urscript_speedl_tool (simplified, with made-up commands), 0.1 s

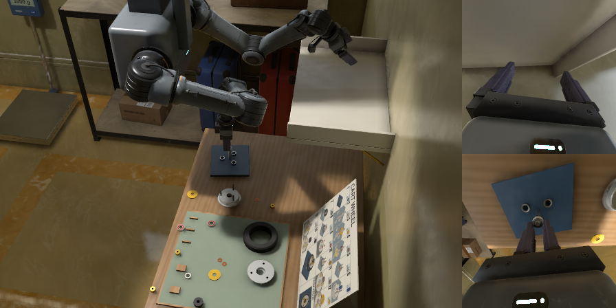R -39 1367 1490, 0 100 -1, -3 -1 -100, 20. L 425 996 1600, 65 71 27, -5 -31 95, 94. Base. Camera 1459, -1 69 73, 100 2 0

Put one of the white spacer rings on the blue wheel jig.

right: speedl(in_tool([-0.001, 0.001, 0.089, 0.00, 0.00, 0.00]), a=5)
right: rq_move(229)
left: speedl(in_tool([0.000, 0.000, 0.000, 0.00, 0.00, 0.00]), a=5)
left: rq_move(0)
set_base([0.000, 0.000, 0.00])
